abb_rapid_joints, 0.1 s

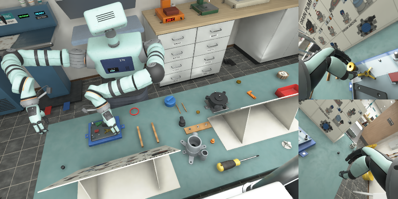R joints 119 100 -95 116 -110 67 -162, 528 -319 153, 0 0 -100, 99 17 0, 35, tips 12 16 105, 18 63 105, 3 63 106. L joints 115 25 -86 91 115 -124 167, 528 -34 60, 0 0 -100, -82 -58 0, 35, tips 13 -16 105, 18 -63 105, 3 -63 106. Torso joints 155. Base. Camera 973 164 738, -67 0 -74, 9 99 -8
T_ROB_R: MoveAbsJ [119.2,99.8,-94.5,116.4,-109.6,67.2,-162.4], vmax, fine, tool0;
T_ROB_R: g_MoveTo 35.2;
T_ROB_R: Set_thumb [12.4,15.5,104.7];
T_ROB_R: Set_index [17.9,63.1,105.2];
T_ROB_R: Set_middle [3.3,63.4,105.6];
T_ROB_L: MoveAbsJ [115.1,24.7,-85.9,90.9,114.6,-124.0,167.3], vmax, fine, tool0;
T_ROB_L: g_MoveTo 34.8;
T_ROB_L: Set_thumb [12.9,-15.6,104.6];
T_ROB_L: Set_index [17.6,-63.1,105.3];
T_ROB_L: Set_middle [3.0,-63.0,105.6];
Set_torso [155.0];
Set_base [0.0,0.0,0.0];

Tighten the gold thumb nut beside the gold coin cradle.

T_ROB_R: g_MoveTo 35.0;
T_ROB_R: Set_thumb [12.5,15.3,104.7];
T_ROB_R: Set_index [17.9,63.2,105.2];
T_ROB_R: Set_middle [3.3,63.5,105.5];
T_ROB_L: MoveAbsJ [115.3,24.6,-86.0,90.7,115.0,-124.0,167.8], vmax, fine, tool0;
T_ROB_L: g_MoveTo 35.1;
T_ROB_L: Set_thumb [12.9,-15.7,104.6];
T_ROB_L: Set_index [17.6,-62.8,105.3];
T_ROB_L: Set_middle [3.0,-62.7,105.6];
Set_base [0.0,-0.1,0.0];
